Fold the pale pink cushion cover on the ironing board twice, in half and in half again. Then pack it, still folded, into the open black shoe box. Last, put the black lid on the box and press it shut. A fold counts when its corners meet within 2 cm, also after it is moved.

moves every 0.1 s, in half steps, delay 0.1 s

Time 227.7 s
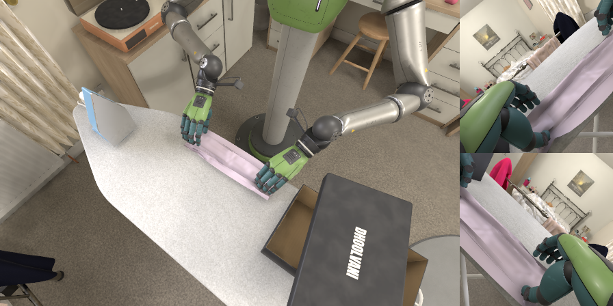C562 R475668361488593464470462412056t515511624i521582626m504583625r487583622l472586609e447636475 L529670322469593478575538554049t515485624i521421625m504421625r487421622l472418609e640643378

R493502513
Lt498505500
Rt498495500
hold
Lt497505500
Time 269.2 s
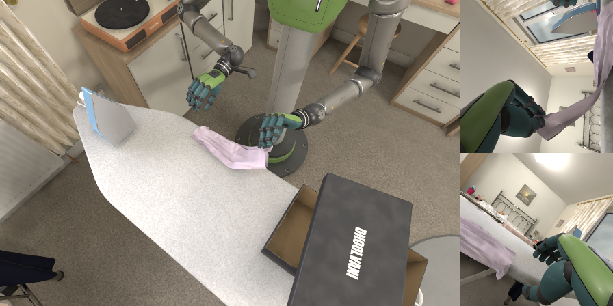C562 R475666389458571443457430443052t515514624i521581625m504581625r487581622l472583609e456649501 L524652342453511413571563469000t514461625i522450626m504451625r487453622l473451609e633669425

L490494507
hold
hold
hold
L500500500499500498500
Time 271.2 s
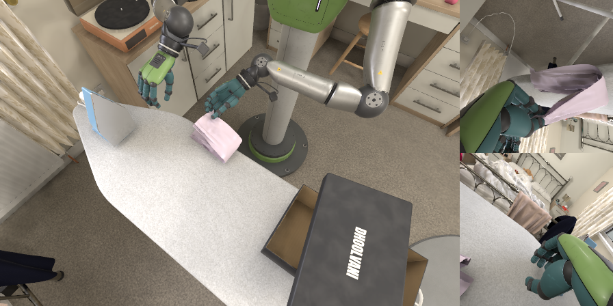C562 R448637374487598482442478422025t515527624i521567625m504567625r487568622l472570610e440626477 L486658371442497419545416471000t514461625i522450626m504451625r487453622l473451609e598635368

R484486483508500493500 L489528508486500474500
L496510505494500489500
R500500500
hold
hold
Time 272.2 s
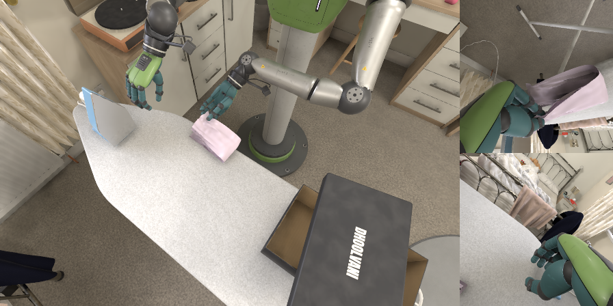C562 R444634370492599489441486420026t515526624i521567625m504567625r487568622l472570610e440623471 L483663373441498419526405483000t514461625i522450626m504451625r487453622l473451609e588633370

R523512492504500498500t500501500i500499500m500499500r500498500l500498500 L499514498494500489500
R549524485505500497500t500505500i500495500m500495500r500495500l500495500e514508472 L496526497489500479500
R570534478507500496500r500495500l500494500e522514461 L495530498485500476500
R578538476506500494500t500505500i500495500m500495500r500494500l501494500e528520455 L497526499485500476500
R584542475508500493500t500504500i500496500m500496500 L498522501489500479500
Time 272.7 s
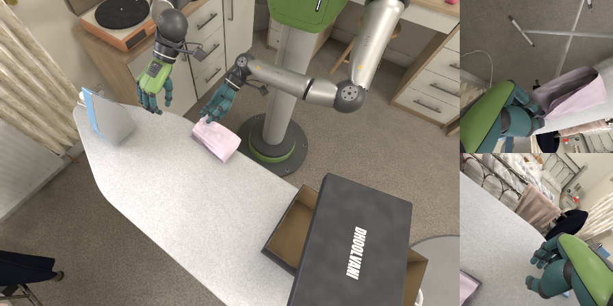C562 R450638368493599491441489420020t515529624i521565625m504564625r487565622l472567610e443624466 L483667373441500420517402488000t514461625i522450626m504451625r487453622l473451609e584633371

R582540476509500495500t500503500i500498500m500499500 L497516499491500482500
R576538477507500496500t500507498i500496499m500498499 L498514501493500488500
R566532480504500495500t500501500i500499500m500499500 L500510500495500491500
R555528484504500495500t500504498i500497499m500498499 L500506500
R543522488505500497500t500498501i500501501m500500501
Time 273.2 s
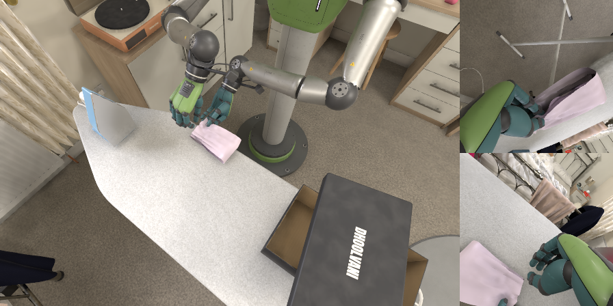C562 R474649361499600498440498420007t515536623i521559625m504559625r487560622l473562610e453630454 L482672373441501420500400498000t514461625i522450626m504451626r487453622l473451609e579632373

R524512494
R508502498
hold
hold
R506522494
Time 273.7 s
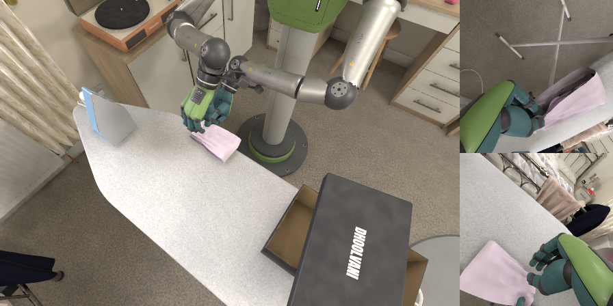C562 R480652360500600501440500420010t515534624i521560626m504560626r487560622l473562610e456632451 L482672373441501420500400498000t514461625i522450626m504451626r487453622l473451609e579632373

R511546492 L498500501
R516560491e512520505 L496500502
R516560491e512518505 L497500504
R510556493
R505548497
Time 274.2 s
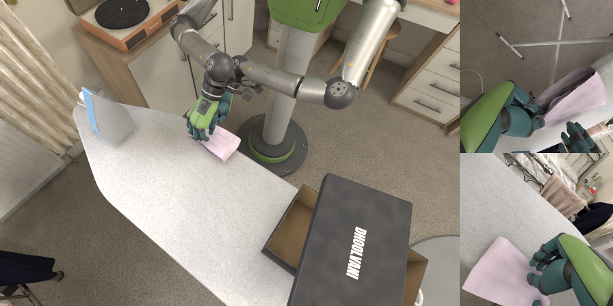C562 R482663358500600501440500420010t515534624i521560626m504560626r487560622l473562610e459636451 L482672373441501420500400498000t514461625i522450626m504451626r487453622l473451609e579632373

R502528499
hold
R500500500
hold
hold
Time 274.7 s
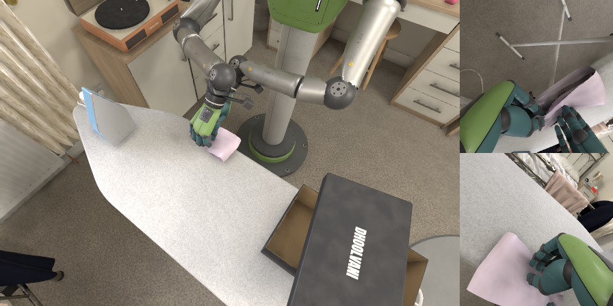C562 R483670357500600501441500420010t515534624i521560626m504560626r487560622l473562610e461638452 L482672373441501420500400498000t514461625i522450626m504451626r487453622l473451609e579632373

R500502500
hold
R500502500
R500502500
hold
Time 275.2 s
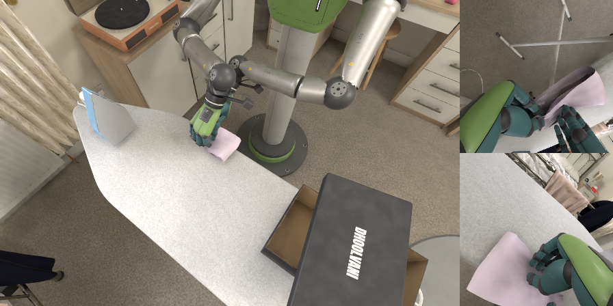C562 R483670357500600501440500420010t515534624i521560626m504560626r487560622l473562610e461638452 L482672373441501420500400498000t514461625i522450626m504451626r487453622l473451609e579632373

hold
hold
hold
R500502500
R500504500
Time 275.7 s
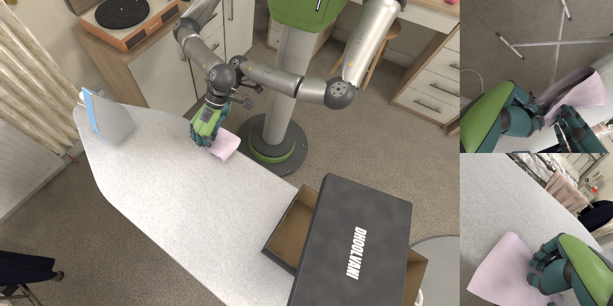C562 R483670357500600501440500420010t515534624i521560626m504560626r487560622l473562610e461638453 L482672373441501420500400498000t514461625i522450626m504451626r487453622l473451609e579632373

R500504500
R500504500
R500504500
Ri500500499
hold
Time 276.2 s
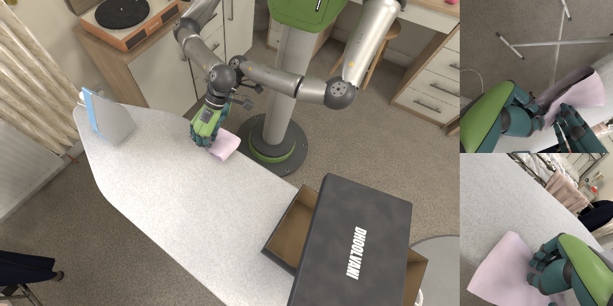C562 R483671357500600500440500420010t515534624i521559626m504559626r487560622l473562610e461639453 L482672373441501420500400498000t514461625i522450626m504451626r487453622l473451609e579632373

hold
Rm500500499
hold
Rm500501500 Lt503483494i498510496m501505498r500499500
L498498501t502490496i499503498m500500499r500495500l499496500
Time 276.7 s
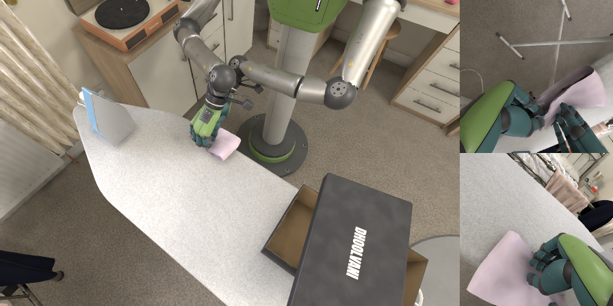C562 R483671357500600501440500420010t515534624i521560625m504559625r487560622l473562610e461639453 L482672373441501420500400498000t514461625i522450626m504451626r487453622l473451609e579632373

Ri501500501 L498496501t501500498i499494500m500492499r500489500l500493500
Rt500499500 Lt501505499i499489501m500490500l500490500
Lt502507500i499487500m500489500r500493499l500492500
Lr500494500l499492500
Lt500503500i500497499m500498500l500495500
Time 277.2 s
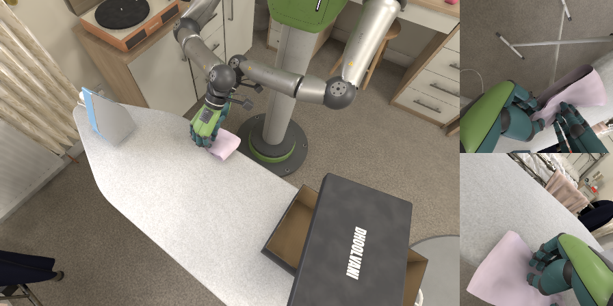C562 R483671357500600501440500420010t515534624i522559626m504560625r487560622l473562610e461639453 L482672373441501420500400498005t515463624i521444626m504443625r487443622l473443609e578632373

L503500501
Ri499500500 L506500506i500501500
L508500514
L510500522
Rt500501500 L512502530
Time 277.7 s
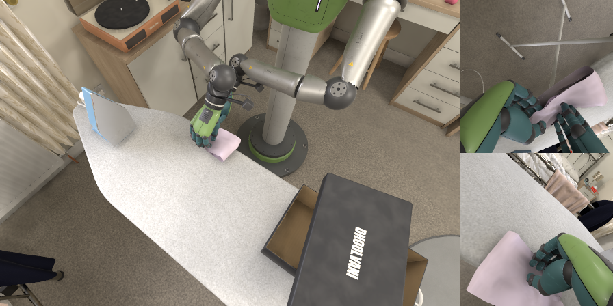C562 R483671357500600500440500420011t515534624i521559626m504560625r487560622l473562610e461639453 L482672374441501420500400498014t515468624i521438625m504439625r487439621l473436609e579633374

Ri500501500 L517504536
L519504535
L511502521
hold
Rt500499500
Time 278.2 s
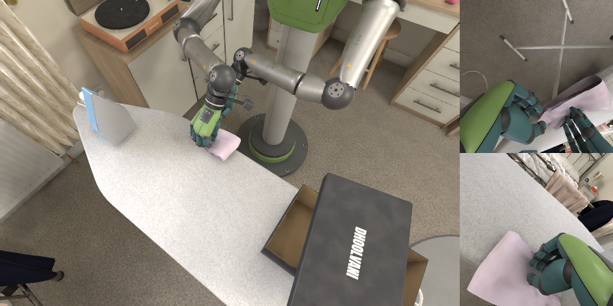C562 R483671357500600500440500420010t515534624i521560625m504560625r487560622l473562610e461639453 L486672383441501420500400498014t515468624i521439625m504439625r487439621l473436609e579635375

hold
hold
Ri501500500
R493504492
R486502483
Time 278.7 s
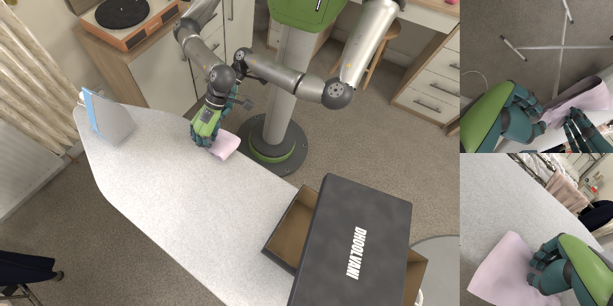C562 R483671357500600500440500420011t515534624i521560625m504560625r487560622l473562610e461639453 L486672383441501420500400498014t515468624i521439625m504439625r487439621l473436609e579635375

R482502475 L500500500
R481502474t500501500i500502500
R482502475
R483502477t500502500
R488502486i500502501
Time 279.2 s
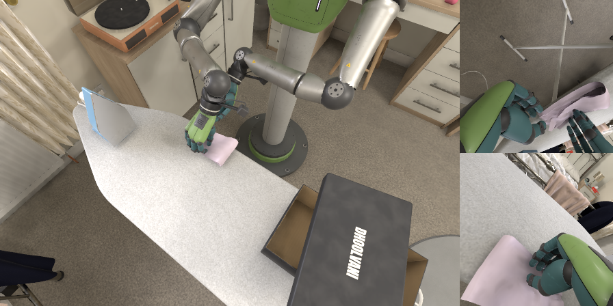C562 R479671352500600501441501420012t515532625i521559625m504559625r487560622l473562610e462637450 L486672383441501420500400498014t515468624i521439625m504439625r487439621l473436609e579635376

Ri500500501
Rt500503499
hold
Rt500503499i499500500
hold
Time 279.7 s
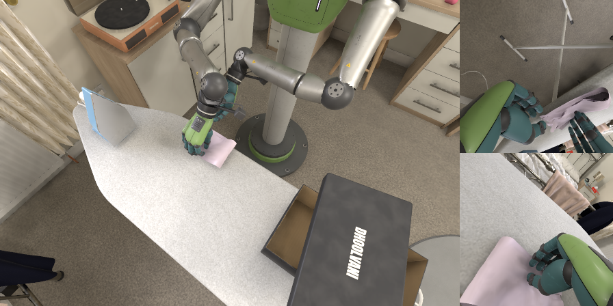C562 R477671350500600501440500420010t515535624i521559626m504560625r487560622l473562610e462636449 L486672383441501420500400498014t515468624i521439625m504439625r487439621l473436609e579635376

Rt500499500i499501500
Ri500501500
hold
hold
Ri500501500
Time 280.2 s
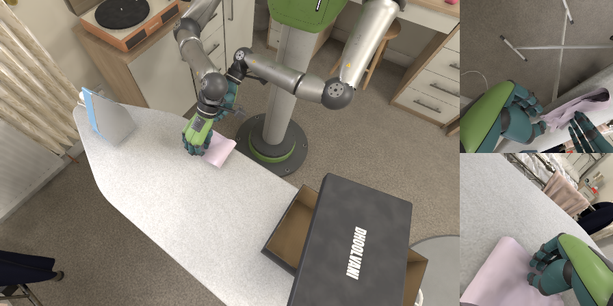C562 R478671350500600500440500420010t515535624i521559625m504560625r487560622l473562610e462636449 L486672383441501420500400498014t515468624i521439625m504439625r487439621l473436609e579635376

R502502504
R507502510t500499501
R512502514m500499500
R513502516
R510502515i501500500
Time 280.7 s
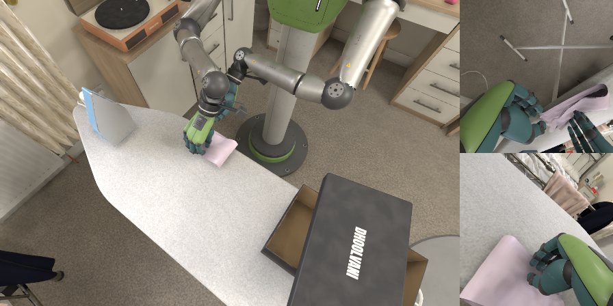C562 R479671351500600500440500420010t515535624i521560625m504560625r487560622l473562610e462637450 L486672383441501420500400498014t515468624i521439625m504439625r487439621l473436609e579635376

R506502511t501498500
hold
Ri500499500
Rt500498501
R500494500t500497501m500501500r500501500l500501500
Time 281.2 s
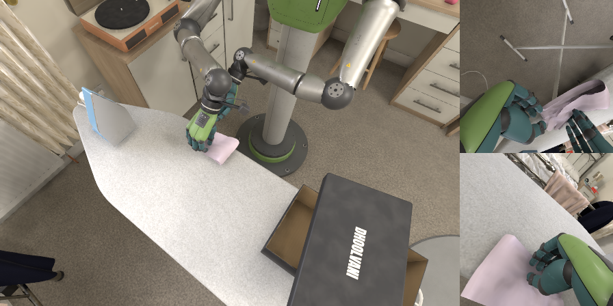C562 R480671353500600500440500420010t515534624i522561626m504559625r487560622l473562610e462638451 L486672383441501420500400498014t515468624i521439625m504439625r487439621l473436609e579635375

R500472500m500502500
R492452507t500498500
R470452525500494500500t500500499i500501500m500501500
R451462544499488498500t500501499
R438470558499486498500
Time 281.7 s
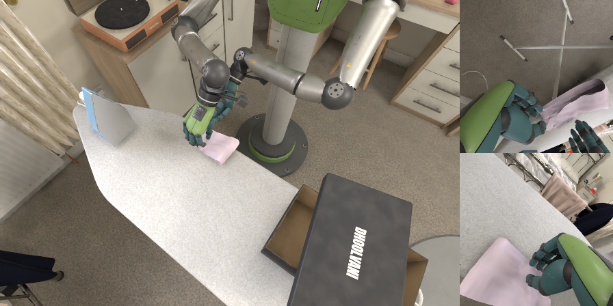C562 R478663356500600500442500419013t515532625i521560625m504561625r487561622l473563610e458635452 L486672383441501420500400498014t515468624i521439625m504439625r487439621l473436609e579635376

R437478559500486500500e446480572
R441484555500486500500e451478570
R449486548500488500500
R459488538500490500500
R468490529499494498500
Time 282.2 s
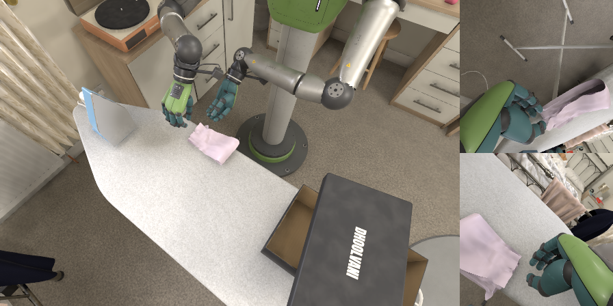C562 R464658369500600500452500412013t515533624i521561625m504561625r487561622l473563610e445631470 L486672383441501420500400498014t515468624i521439625m504439625r487439621l473436609e579635375

R483496516
R496500505500498500500
hold
R500500500
R501500497502502499500t500496500i500504500m500504500r500505500l500504500 L501500502505500509500t500504500i500496500m500495500r500495500l500495500
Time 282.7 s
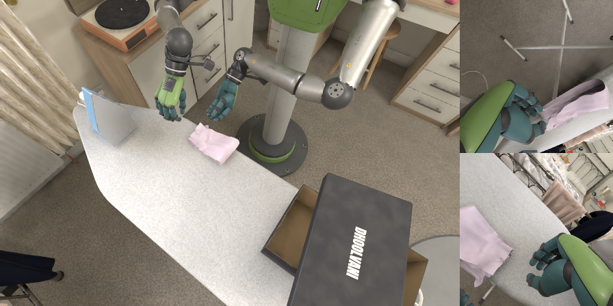C562 R458656375500600499456500410013t515533624i521561625m504561625r487561622l473563610e443630476 L486672383441501420500400498014t515468624i521439625m504439625r487439621l473436609e579635375

R506502490505504497500t500490500i500510500m500510500r500509500l500508500 L507500508524498540500t500510500i500490500m500489500r500491500l500491500
R510502481507504496500t500485500i500515500m500512500r500511500l501511500 L514502513541496569500t500515500i500485500m500487500r500485500l500486500
R513502477507506496500m500511500r500510500l500511500 L518502513548496581500t500517500i500483500m500486500l500483500
R514504476509506495500r500508500l500508500 L516500512548496581500t500514500i500486500m500486500r500485500l500488500
R517504473511508494500 L515502510548494581500e594552531
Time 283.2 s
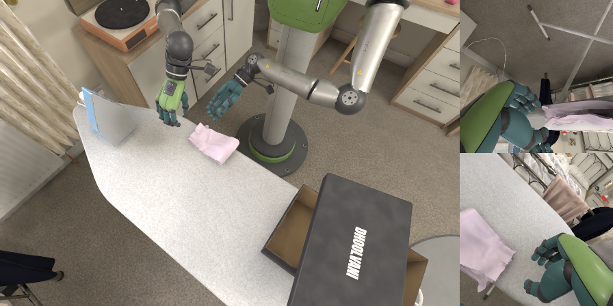C562 R460657371503600504453505412039t515520624i521574626m504573625r487572622l473574610e445630470 L489673385443498418540412475042t515482624i521424626m504426625r487425622l473422610e593643375

R517504468511508494500 L511504508550494580500l500496500e586554545
R518506465511508494500 L510506506552492579500e577558563
R519506464512510493500 L510506501552492579500e565558574
R519506467512510493500 L507504501550494575500e551556586
R516504471511508494500 L508506498547494570500e535546581
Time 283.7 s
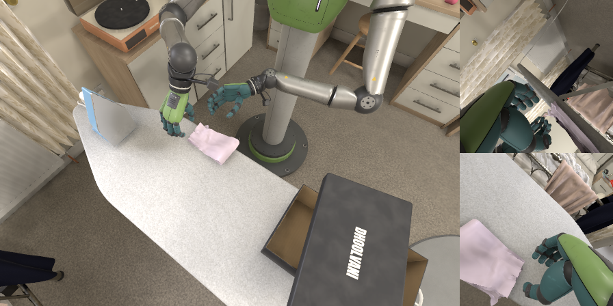C562 R465658363510599514447517417044t515517624i521576625m504576625r487577622l473578610e450629457 L492674387451499413585479452060t515490624i521416626m504416625r487415622l473413610e614657389

R514506476509506495500 L506508499545494567500l500499499e513530557
R514510476506506494500 L506506499546494568500e494518535
R513516482504504495500 L505504497550494568500l500500499e483512523
R510520490504502498500 L505504497556496570500l500501500e476510520
R511522494 L506502494558496573500e473510521
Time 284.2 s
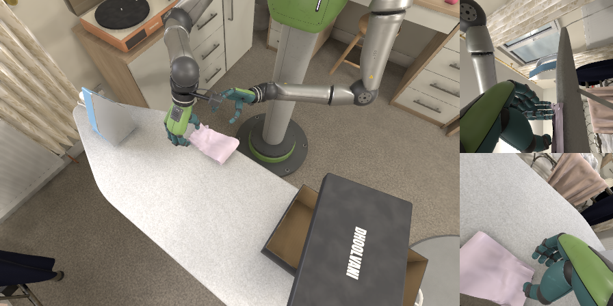C562 R469660357516597520443526422044t515517624i521576625m504576625r487577622l473578610e456628447 L494676387454510412578552465060t515491624i521416626m504416625r487415622l473412609e617665403

R508522498 L508504493560496572500
R506520499 L508504493560498574500
R504520500 L507504492560498572500
R504514498 L503502494542498552500
R502506499 L501502497520498524500
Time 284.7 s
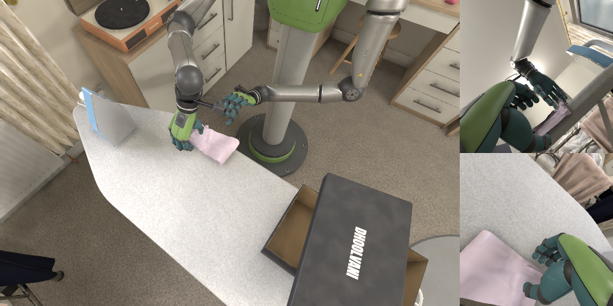C562 R471666356516596521443527422044t515517624i521576625m504576625r487577622l473578610e458630447 L495677385446523419531595506060t515491624i521416626m504416625r487415622l473413609e610668410

hold
hold
L500498500500500500500
R501506502
R503510505 L500500500
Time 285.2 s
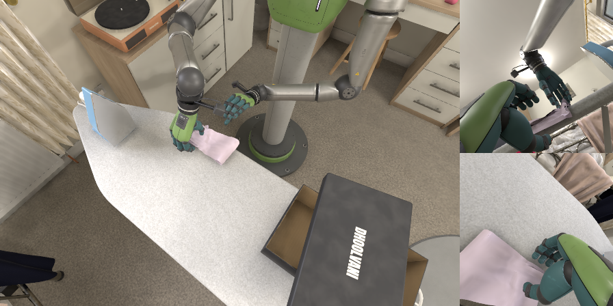C562 R471667356516596521443526422044t515517624i521576625m504576625r487577622l473578610e458630447 L495677385442525422514597520060t515491624i521416626m504416625r487415622l473413609e608668412

R507510510
R509504513
R511500517
R509500516
R508498514
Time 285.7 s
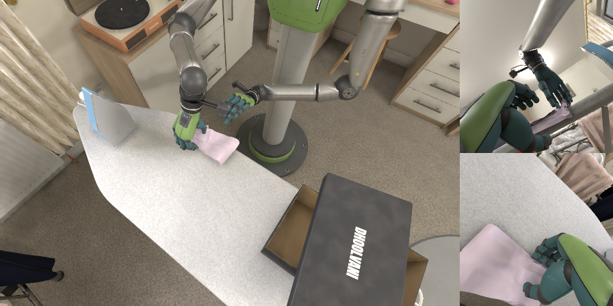C562 R473669359516596521443526422044t515517624i521576625m504576625r487577622l473578610e458632449 L495677385442525422514597520060t515491624i521416626m504416625r487415622l473413609e608668412

R507496512
R506498506
hold
hold
hold
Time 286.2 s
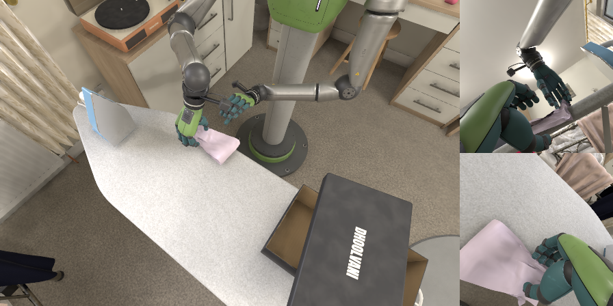C562 R475668361516596521443526422044t515517624i521576625m504576625r487577622l473578610e457633451 L495677385442525422514597520060t515491624i521416626m504416625r487415622l473413609e608668412

R499496498t500501500i500499500m500499500r500499500l500502500 Lt500499500r500501500l500501500
R493474492t500507500i500493500m500494500r500493500l500496500 L502498495t500493500i500506500m500506500r500506500l500507500
R490456485498498501500t500512500i500488500m500488500r500488500l500491499 L506496490t500488500i500511500m500512500r500512500l500512500
R491462487492488502500t500511500i500488500m500488500r500488500 L509494486t500488500i500512500m500512500r500512500l500512500
R495484496485476501500t500501500i499498500m500499500r500494500l500492500 L508494485t500499500i500501500m501500500r500505500l500504500
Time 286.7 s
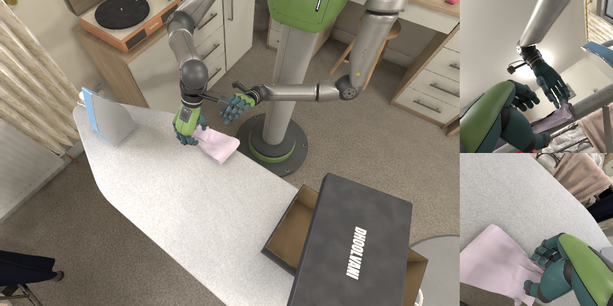C562 R474663359516597521443526422032t515523624i521570626m504570625r487571622l473575610e457631449 L496677384442525422514597520049t515485624i521421626m504421625r487421622l473420609e609668411

R496494500482470501500t500505499i499496499m500499499r500494500l500491500e477500533 L508494485t501494499i500503499m500500499r500504500l500503500
R498498501483470502500t500502500i500497500m500498500r500498500l500496500 L508494485t500499500i500504500m500503500
R500498500481470503500l500498500 L508494482t500497500m500505500
R500498500480470502500t500500501i500501500m500499500 L510494481t500499501m500504501
R497498499482470501500t500505499i500497499m500499499 L510494481t500496500i500502500m500500499
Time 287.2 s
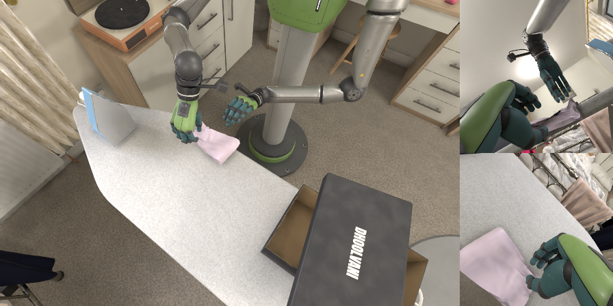C562 R473661358509599509465512407018t515530624i521562626m504564625r487562622l473565609e452631456 L498675379442525422514597520034t515478624i521429625m504428625r487429622l473427609e612667409

R498500501482470501500t500501500i499500500m500499500 L509492479t500499500i501500500m500501500
R498498501480468502500t500503499i500498500m500499500 L509492479
R496498502480468502500t500507498i500496499m500498500 L510492481i500499500
R497500499482470501500t500499500i500501500m500499500 L508494482
R497502499482470501500 L508494482
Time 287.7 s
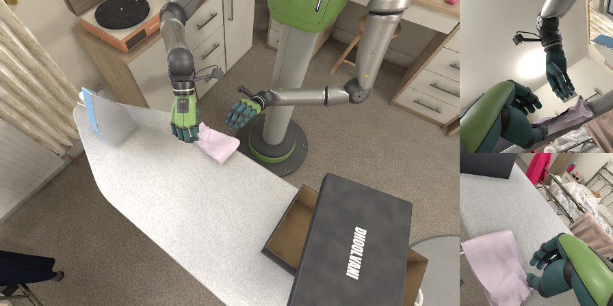C562 R472660358507600495491496400014t515533624i521561625m504562625r487562622l473565609e448632465 L500673375443525422514597520031t515476624i522430626m504430625r487429622l473427609e615666406

R498504501482470501500i500503501 L509494484
R496504502482470501500m500501500 L509494486
R498504501482468501500 L507494487
R498504501480470502500t500500501 L506496486
R497510499483474502500 L507496487
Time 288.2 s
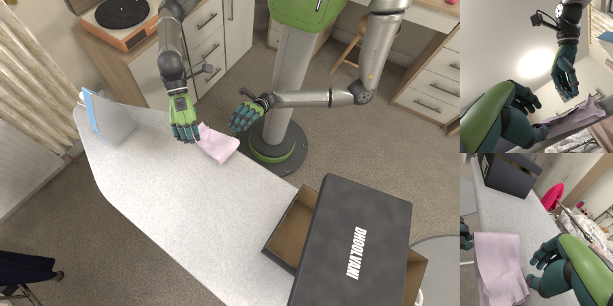C562 R472661358510598480523478405015t515532624i521562626m504562625r487562622l473565609e446633472 L503671370443525422514597520032t515476624i521430626m504430625r487429622l473427609e617665403

R495520498488478502500 L505496488
R497534499491486500500 L505496488
R500544500 L504496491
R501532502 L504496495
hold
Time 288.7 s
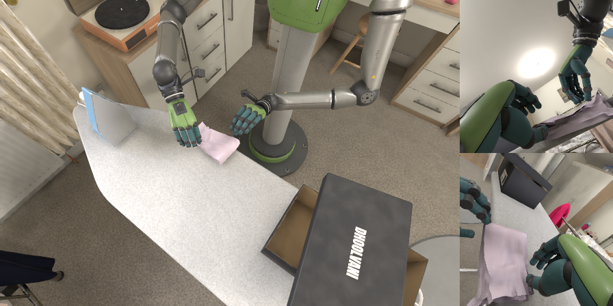C562 R471667357513595472538469413016t515532625i521562626m504562625r487562622l473565609e447636474 L504670366443525422514597520032t515476624i521430626m504430625r487429622l473427609e619664402

hold
L500502500
hold
R500502500
R500504500
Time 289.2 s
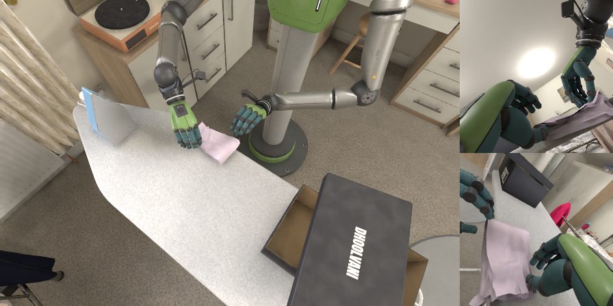C562 R471669357513595472538469413016t515532625i521562626m504562625r487562622l473565609e448636474 L504670366443525422514597520032t515476624i521430626m504430625r487429622l473427609e619664402

R502504499
R502504499
R500504500
R500504500
R500504500
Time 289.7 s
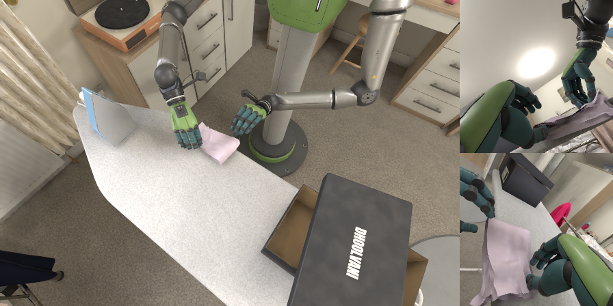C562 R471670357513595472538469413015t515532625i521562626m504562625r487562622l473565609e448636474 L504670366443525422514597520032t515476624i521430626m504430625r487429622l473427609e619664402

hold
hold
L493504488
Rt499499500 L485506476
L482502475
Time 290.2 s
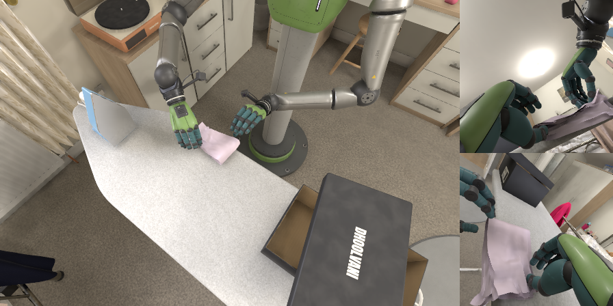C562 R471670357513595472538469413015t515532625i521562626m504562625r487562622l473565609e448636474 L504670366443525422514597520032t515476624i521430626m504430625r487429622l473427609e619664401

L485498481
L486492487
Rt500498500 L486488491
L480486497
L473488505
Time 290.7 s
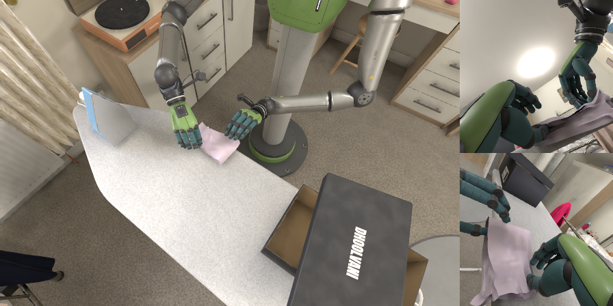C562 R471670357513595472538469413015t515532624i521562626m504562625r487562622l473565609e448636474 L500670361443525422514597520032t515476624i521430626m504430625r487429622l473427609e615663399

L465492512
L465496515e467500502
L478498510
hold
hold
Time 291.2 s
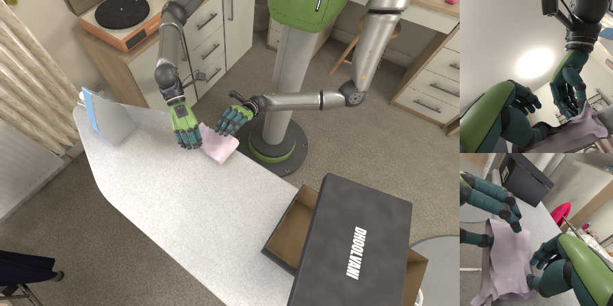C562 R471670357513595472538469413015t515532624i521562626m504562625r487562622l473565609e448637474 L492667363443525422514597520032t515476624i521430626m504430625r487429622l473427609e608664400

L491502500
L480502502
L473500505
L473500508
L470500512
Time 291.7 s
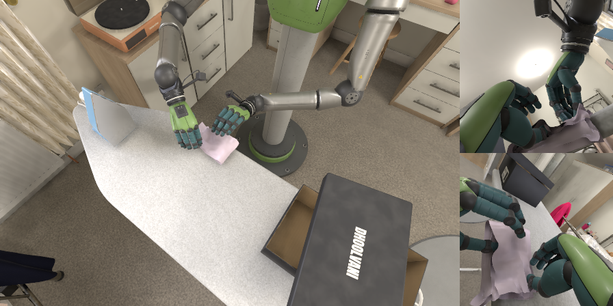C562 R471670357513595472538469413015t515532624i521562626m504562625r487562622l473565609e448637474 L489668364443525422514597520032t515476624i521430626m504430625r487429622l473427609e604664401

L471500513
Rt499498501 L472500515
L475500516
L478500514
L482500512
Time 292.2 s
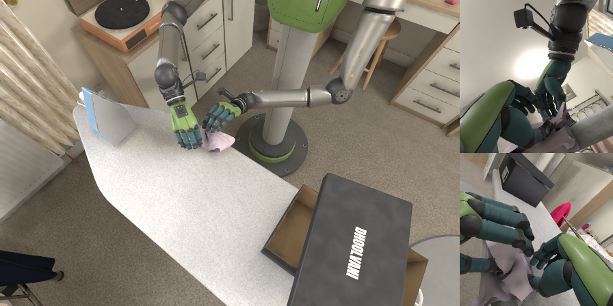C562 R471670357513595472538469413015t515532624i521562626m504562625r487562622l473565609e448637474 L481668367443525422514597520032t515476624i521430626m504430625r487429622l473427609e596664404

L489500508
hold
hold
hold
L506500494
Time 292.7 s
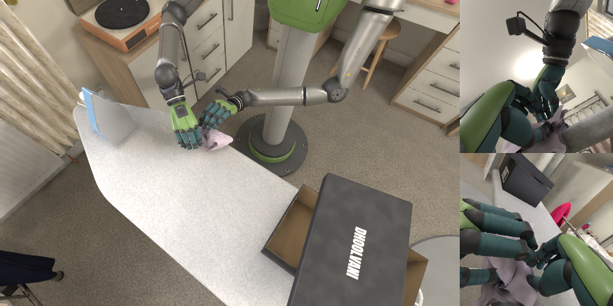C562 R471670357513595472538469413015t515532625i521562626m504562625r487562622l473565609e448636474 L479668369443525422514597520032t515476624i521430626m504430625r487429622l473427609e594664405

L513498491
Rt500497500 L518498488
L518498488
L520498487
L522498490
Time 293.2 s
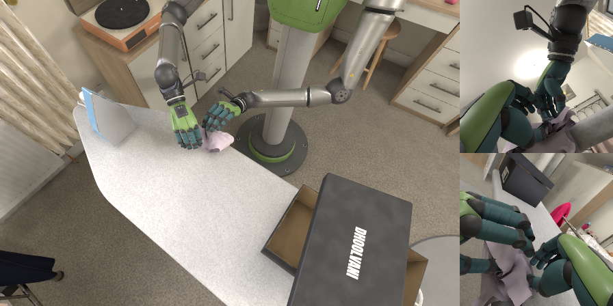C562 R471670357513595472538469413016t515532624i521562626m504562625r487562622l473565609e448637474 L481667367443525422514597520032t515476624i521430626m504430625r487429622l473427609e597664403

L524500489
L522500490
L515500494
hold
hold
